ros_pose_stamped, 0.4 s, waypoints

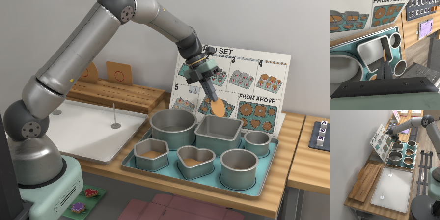R 526 -370 1020, -16 -49 -85, -18 -84 52, 0. Base. Camera -776 -733 1736, 81 33 -49, 37 -93 -3
pose: {position: {x: 0.5260, y: -0.3703, z: 1.0204}, orientation: {x: 0.956, y: -0.111, z: -0.055, w: 0.265}}
gripper: {position: 0.0002}
base: {forward: 0.0000, left: 0.0000, turn_left: 0.000}

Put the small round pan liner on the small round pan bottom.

pose: {position: {x: 0.5260, y: -0.4914, z: 0.9907}, orientation: {x: 0.948, y: -0.001, z: 0.001, w: 0.317}}
gripper: {position: 0.0001}
base: {forward: 0.0000, left: 0.0001, turn_left: 0.000}
